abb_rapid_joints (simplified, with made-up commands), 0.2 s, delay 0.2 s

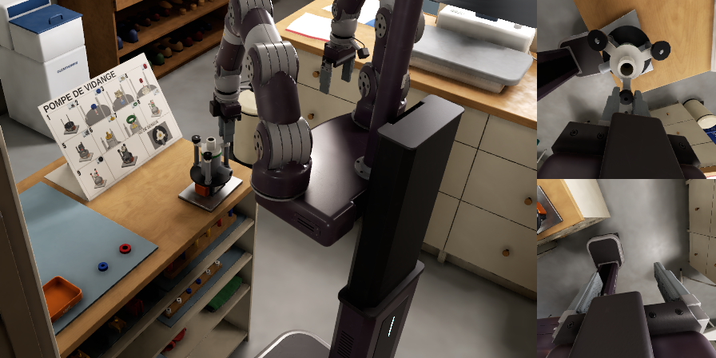R joints 28 -6 26 127 0 33 -29, 278 -307 310, 0 0 -100, 0 -100 0, 94. L joints -29 37 24 88 0 31 96, 430 -16 185, 0 0 -100, 92 -40 0, 24. Torso joints 885. Base. Camera -576 998 1159, 50 -61 -62, -74 -67 6
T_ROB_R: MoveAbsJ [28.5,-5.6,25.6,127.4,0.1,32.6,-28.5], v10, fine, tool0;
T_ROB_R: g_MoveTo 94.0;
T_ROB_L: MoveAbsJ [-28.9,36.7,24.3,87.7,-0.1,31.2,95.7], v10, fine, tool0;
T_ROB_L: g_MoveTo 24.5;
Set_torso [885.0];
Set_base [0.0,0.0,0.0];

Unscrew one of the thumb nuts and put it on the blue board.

T_ROB_R: MoveAbsJ [28.4,-5.7,25.6,127.5,0.1,32.6,-28.5], v10, fine, tool0;
T_ROB_L: MoveAbsJ [-28.7,35.2,23.7,88.4,-0.2,32.8,92.0], v30, fine, tool0;
T_ROB_L: g_MoveTo 0.1;
Set_base [0.1,-0.3,0.0];
